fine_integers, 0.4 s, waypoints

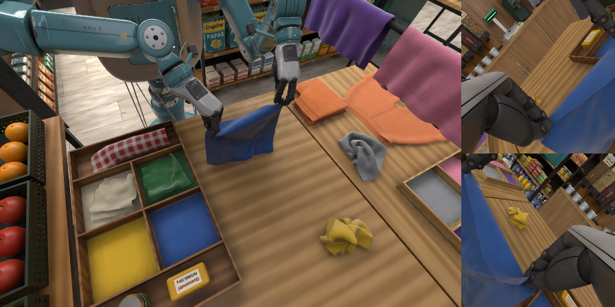R 575 42 965, 14 5 -99, 90 40 15, 0, tips 14 41 126, 22 48 125, 4 47 126. L 563 244 983, 14 -4 -99, -95 27 -15, 0, tips 12 -41 124, 21 -42 123, 2 -50 126. Base. Camera 888 -68 1379, -47 25 -85, 42 91 4
57498,4239,96494,16615,25565,1868,0,1413,4127,12558,2160,4819,12499,380,4676,12569,56296,24444,98257,-18299,24331,-1797,0,1166,-4071,12353,2076,-4219,12268,235,-4972,12594,0,0,0

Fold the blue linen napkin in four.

54809,4374,95494,16594,25549,1970,0,1845,7197,11220,1847,2948,11564,491,3718,12026,53607,24580,97257,-18297,24151,-2194,54,1754,-6414,11325,1833,-3047,11576,460,-4007,12063,-5,0,-1
